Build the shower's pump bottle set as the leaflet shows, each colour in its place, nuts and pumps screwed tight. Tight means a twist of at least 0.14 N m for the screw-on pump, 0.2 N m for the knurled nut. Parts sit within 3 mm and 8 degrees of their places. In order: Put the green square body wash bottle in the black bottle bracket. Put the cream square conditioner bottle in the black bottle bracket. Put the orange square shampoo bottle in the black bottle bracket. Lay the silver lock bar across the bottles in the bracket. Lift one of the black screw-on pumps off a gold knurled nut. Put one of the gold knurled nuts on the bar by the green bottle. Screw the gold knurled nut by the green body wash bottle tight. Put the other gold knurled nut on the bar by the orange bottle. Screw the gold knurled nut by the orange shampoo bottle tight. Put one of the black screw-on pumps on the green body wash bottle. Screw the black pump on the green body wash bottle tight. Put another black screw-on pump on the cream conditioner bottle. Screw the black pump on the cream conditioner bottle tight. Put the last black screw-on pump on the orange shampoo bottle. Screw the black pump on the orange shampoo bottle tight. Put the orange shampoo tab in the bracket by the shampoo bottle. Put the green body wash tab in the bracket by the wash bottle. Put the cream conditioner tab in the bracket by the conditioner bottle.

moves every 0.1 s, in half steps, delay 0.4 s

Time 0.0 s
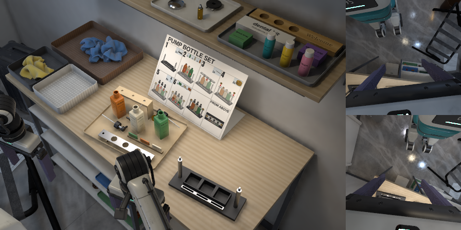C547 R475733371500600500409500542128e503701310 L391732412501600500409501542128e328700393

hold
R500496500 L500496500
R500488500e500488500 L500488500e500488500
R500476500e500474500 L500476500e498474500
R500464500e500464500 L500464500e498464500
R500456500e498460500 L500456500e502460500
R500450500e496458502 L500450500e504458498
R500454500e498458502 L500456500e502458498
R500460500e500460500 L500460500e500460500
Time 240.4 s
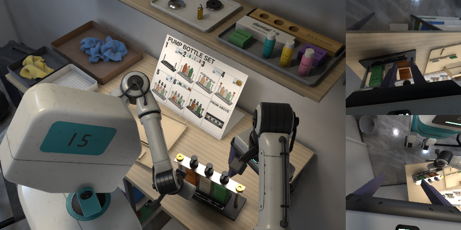C547 R544691367500600500445500583128e534658300 L506785430520585548415491552043e469695460

L498510496
L500504498
hold
hold
hold
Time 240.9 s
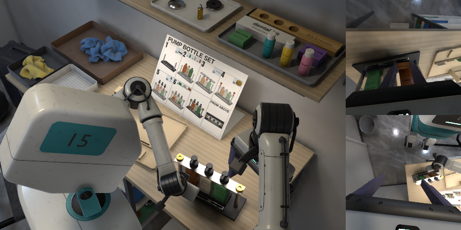C547 R544691367500600500445500583128e534658300 L508791432520586548415491552043e469701462

hold
L500508504
L500516508
L500516504
L500510500
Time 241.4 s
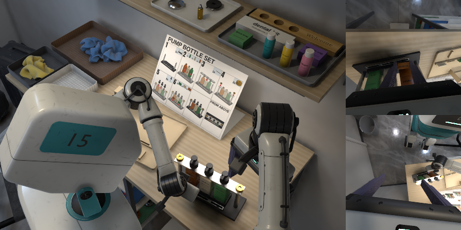C547 R544691367500600500445500583128e534658300 L508792432520586547415491552043e469701462

L500508498
L500506496
L500504492
L501502488498500500500
L499502488492502502500
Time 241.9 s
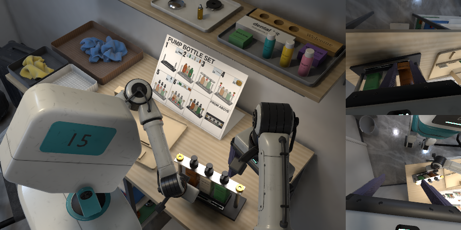C547 R544691367500600500445500583128e534658300 L508795433520586547415491552043e469703462

L499504488486504501500
L496506490480502501500
L496508492476502501500
L496510496474502503500
L496512496478502503500
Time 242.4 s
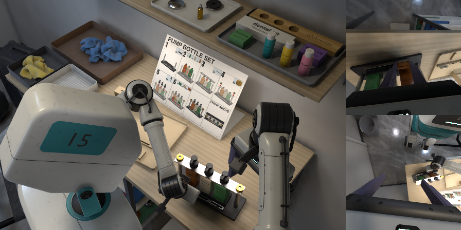C547 R544691368500600500445501583128e534658301 L508796432520587545415493552043e468703463

L496514496486502501500
L496514496
hold
hold
hold
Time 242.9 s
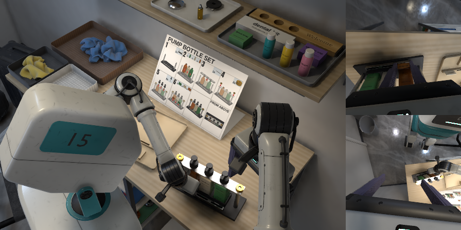C547 R544691368500600500445500583128e534658300 L508798433520593530415501553043e459705471

L496504496498500502515
L496504496498500502508
hold
hold
hold
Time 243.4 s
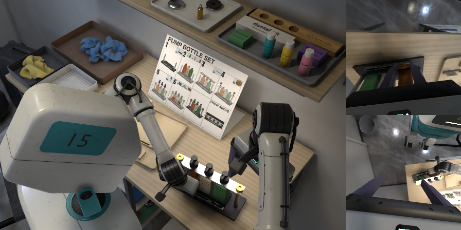C547 R544691367500600500445500583128e534658300 L508798433520593530416501553043e459705471

hold
hold
hold
L492458490
L489416479
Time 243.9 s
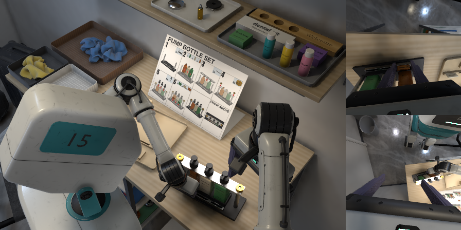C547 R544691367500600500445500583128e534658300 L508799433520594529416501553051e459705471

L493388484
L498374496
L493370512
L483380527
L463420562e416466534
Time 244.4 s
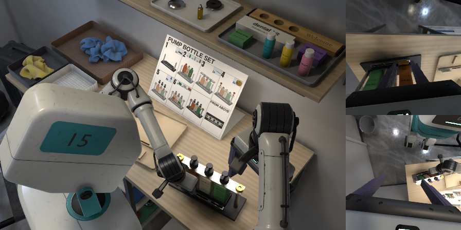C547 R544691367500600500445500583128e534658300 L506783430520594529416502554051e457696471

L443468593e390496549
L433510605e377528552
L431538601e378542542
L429546595
L426544589
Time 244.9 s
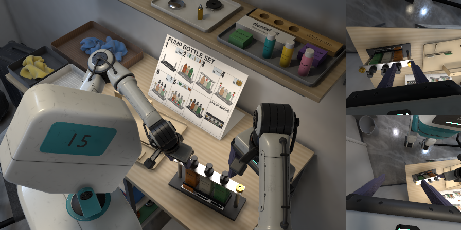C547 R544691367500600500445500583128e534658300 L498758443520594528416502554051e437685479

L418546586
L412550584502498500505
L408548578
L406546574
L406548574
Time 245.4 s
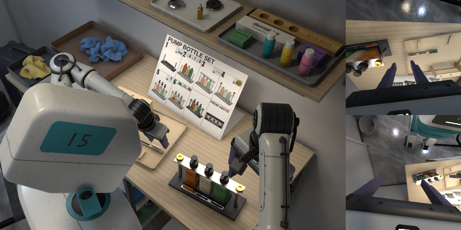C547 R544691367500600500445500583128e534658300 L478769469520594528416502554051e401700486

L413552568
L440554547
L469552525
L491542516
L503532512
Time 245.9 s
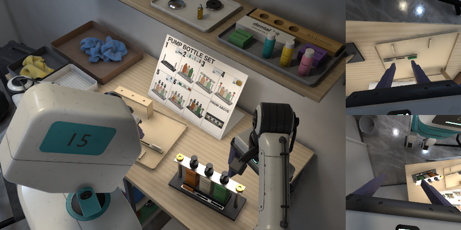C547 R544691367500600500445500583128e534658300 L453783490520594528415502553056e366714473

L506520508
L504508502
L502502500
hold
hold
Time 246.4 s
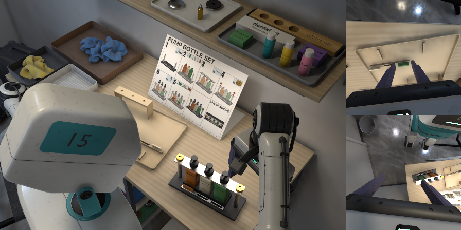C547 R544691367500600500445500583128e534658300 L450794495520594529415502553056e365714472

hold
hold
L506520508500500502500
L511540517
L511532515
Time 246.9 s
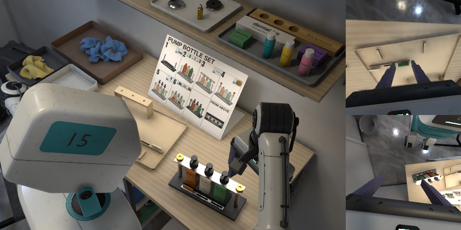C547 R544691367500600500445500583128e534658300 L450794495520594529415501553056e365714472

L506514506
hold
hold
L500500500500498500478
hold
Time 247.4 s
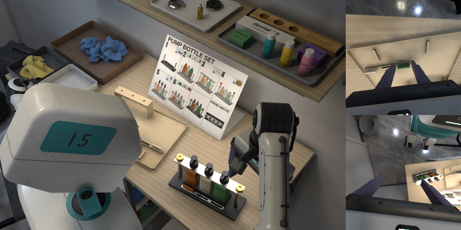C547 R544691368500600500445501583128e534658300 L452800498519594529415501553056e369713475

hold
hold
hold
hold
L504456498
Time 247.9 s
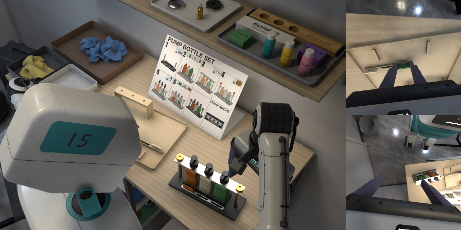C547 R544691367500600500445500583128e534658300 L452801498519594529415501552043e370713476

L512412493
L535408470
L559420447504500500500
Re500500500 L575434434506502500500e586466546
L582446426504502500500
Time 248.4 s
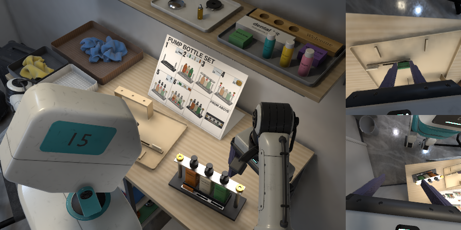C547 R544691368500600500445501583128e534658300 L453791497519594529415501552043e368713475

L584448428504500500500
L586450426504500500500
L584448422504500500500
L580450418504500500500e636440495
L582448414506502498500e637440477
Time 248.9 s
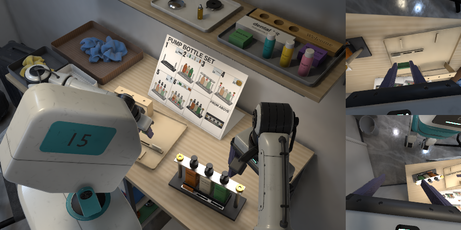C547 R544691367500600500445501583128e534658300 L473773479519592533415498553043e393703485

L586448410506502498500e636444460
L585450408504502500500e629452446
L582452410504502500500e617458436
L577450408506500498500
L573446405506500498500
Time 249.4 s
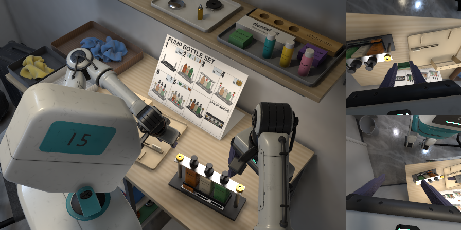C547 R544691367500600500445501583128e534658300 L496758455519590539415495552043e432687481

L569448403506502498500
L567454403506502498500
L563482405506502498500
L556518409506502498500
L541568438
